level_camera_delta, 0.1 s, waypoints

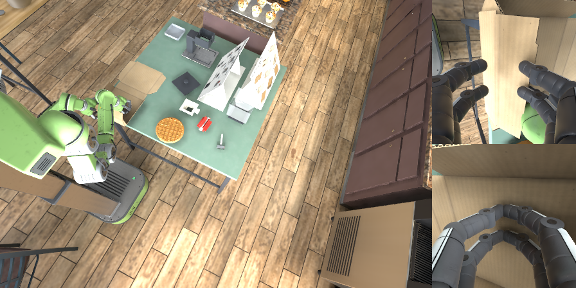R -434 1288 749, 16 93 34, -40 37 -84, 0, tips 18 -5 146, 18 4 145, -18 4 145, -18 -5 146. L -557 1210 680, 19 90 39, 38 -43 82, 37, tips 18 25 146, 18 -28 147, -18 -28 146, -18 26 146. Base. Camera 2064, 10 92 37, 99 -11 0

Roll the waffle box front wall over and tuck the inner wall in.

R500512498501500499501t500524485i500467477m500466477r500535475 L500510503500500501508t500508502i500500499m500500500r500503501 B500500500
